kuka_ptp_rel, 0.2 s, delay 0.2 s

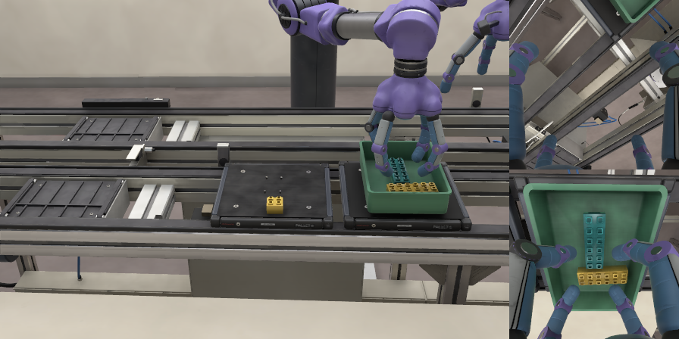R joints 58 -8 44 36 -123 27, 779 -165 103, 6 -2 -100, 93 36 5, 75, tips 0 -48 179, 48 0 179, 0 47 178, -47 0 179. L joints 60 -16 55 58 -156 145, 732 87 210, 0 0 -100, -37 -93 0, 195, tips 0 110 179, 110 0 179, 0 -110 179, -110 0 179. Camera 1652 -776 652, -83 28 -48, 34 94 -3

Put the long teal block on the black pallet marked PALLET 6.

R: PTP_REL {A1 -1.78, A2 -0.41, A3 2.61, A4 1.87, A5 -2.63, A6 1.80}
R: GRIP(75.5)
L: PTP_REL {A1 0.02, A2 0.02, A3 -0.04, A4 -0.02, A5 0.05, A6 -0.05}
